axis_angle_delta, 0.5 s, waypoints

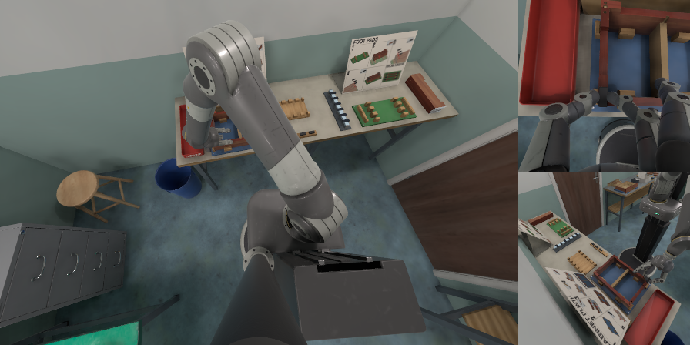R 520 372 111, 49 3 -87, 13 -99 4, 11, tips 0 -20 175, 30 94 177, 0 15 178, -30 95 176. Base. Camera -3 154 903, 37 -2 -93, -6 -100 0

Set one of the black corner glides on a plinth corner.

position: 0.0 0.0 -0.3; rotation: 0.15 0.67 -0.73 0.6; gripper: 1.3; thumb: 0.0 -0.2 0.0; index: 0.0 0.0 0.0; middle: 0.0 0.1 0.0; ring: 0.0 0.0 -0.1
base: 0.0 0.0 0.0
